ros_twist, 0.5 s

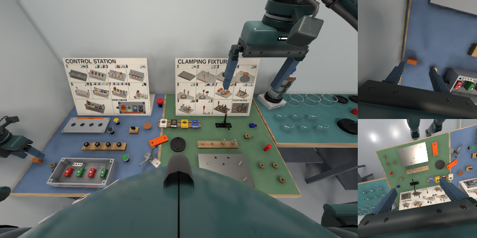R 377 -176 1241, 0 0 -100, 0 100 0, 110. L 336 602 922, 0 0 -100, -3 -100 0, 64. Base. Head 0 50. Camera 106 0 1430, 64 0 -77, 0 -100 0

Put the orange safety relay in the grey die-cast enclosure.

right_twist: {linear: {x: 0.000, y: 0.000, z: 0.000}, angular: {x: 0.00, y: 0.00, z: 0.00}}
right_gripper: {position: 0.110}
left_twist: {linear: {x: 0.001, y: 0.004, z: -0.036}, angular: {x: 0.00, y: -0.02, z: 0.00}}
left_gripper: {position: 0.064}
cmd_vel: {linear: {x: 0.000, y: 0.000}, angular: {z: 0.000}}
head: {pan: 0.00, tilt: 0.00}
